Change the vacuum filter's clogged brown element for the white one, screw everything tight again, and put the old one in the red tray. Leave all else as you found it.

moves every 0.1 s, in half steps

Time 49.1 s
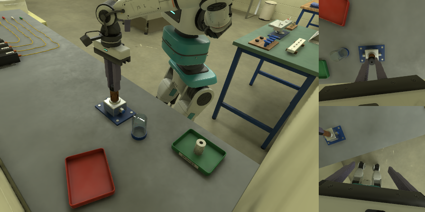C540 R465586490500600500465500594128e446546558 L466617409500600500415500552022e536525398

L499496497500380500500e503506495
L498498499498382499500e499504497
L498498499498382499500e500500500
L498498499500380500500e499498502
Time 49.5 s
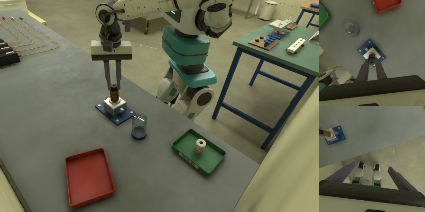C540 R465586490500600500465500594128e446546558 L466617409501600500406501466022e536526397

L498498499500380500500
L498498499500390500518
L498498499500432500500
L498498499500474500500
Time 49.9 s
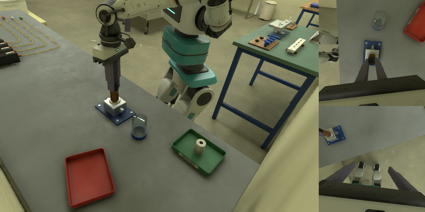C540 R465586490500600500465500594128e446546558 L466617409500600501454501411022e536523399

hold
hold
hold
hold
L500500500498550499500
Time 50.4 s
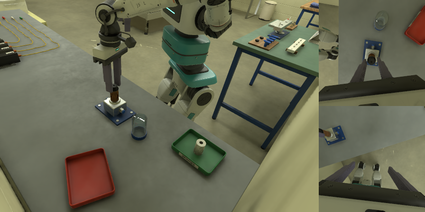C540 R465586490500600500465500594128e446546558 L465617409500600501456501410040e535523400

L501500503500600500500
L502500501500618500500
L501500498500618500500e506528481
L500500500500618500500
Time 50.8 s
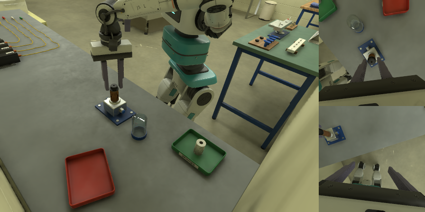C540 R465586490500600500465500594128e446546558 L466617409500600500404500470040e537528396

L500500500500618500500
L500500500500620500500
L503502499500620500500
L500500500500618500500
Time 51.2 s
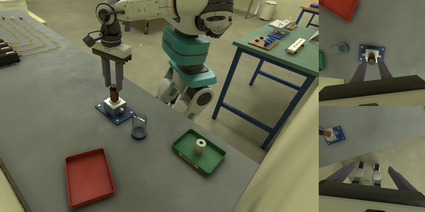C540 R465586490500600500465500594128e446546558 L466617409500600500418500557040e538532393

L500500500498618499500e499520490
L498500499498618499500
L500502500500618500500
L499500502500618500500e502500501
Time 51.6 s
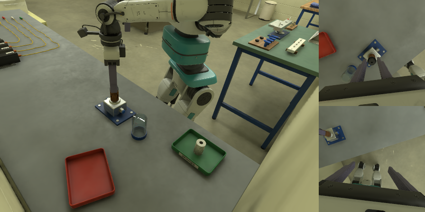C540 R465586490500600500465500594128e446546558 L466617409500600499481501598040e538536392

L501500503500620500500
L499498502500620500500
L500500500500618500500e499496502
L500500500500618500500
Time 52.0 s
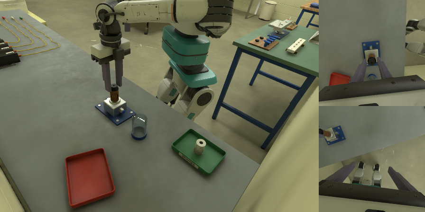C540 R465586490500600500465500594128e446546558 L466617409500600500573500568040e538536392

L500498500500618500500
L501500498500618500500e500498500
L500500500500620500500
L499500502499620502500
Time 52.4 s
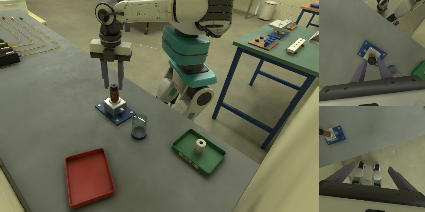C540 R465586490500600500465500594128e446546558 L466617409500600501599500485040e538536392

L500502500500618500500e501496503
L501502498500618500500
L500498500500610500472
L503500499500570500500
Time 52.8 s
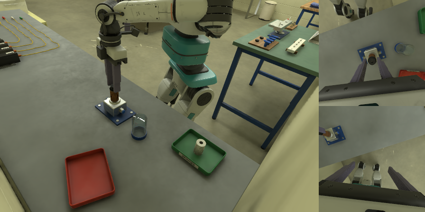C540 R465586490500600500465500594128e446546558 L466617409500600500552500415040e538536392

L501500498500526500500
hold
hold
hold
